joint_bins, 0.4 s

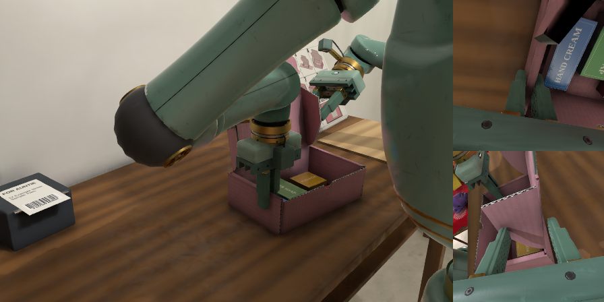R joints 41 20 -44 75 123 -90 -41, 452 -13 147, -22 84 -49, 97 15 -18, 48. L joints 32 45 -64 121 79 -110 110, 311 192 56, 1 0 -100, 17 -99 0, 9. Torso joints 390. Base. Camera -317 619 463, 81 -44 -38, -48 -88 0

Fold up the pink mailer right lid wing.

128 124 126 128 125 131 129 96 128 128 128 128 128 128 128 0 128 128 128 128
